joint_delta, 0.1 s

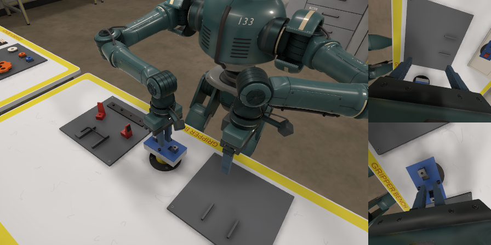R joints 81 16 -86 94 -99 92 -5, 432 -4 893, 0 0 -100, 99 -13 0, 18. L joints 96 53 -88 110 -84 95 -33, 429 225 982, 1 0 -100, 100 0 1, 85. Torso joints 364. Base. Camera 825 345 1459, -60 -42 -68, -59 80 3

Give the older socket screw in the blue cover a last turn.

R504499496495503496407500
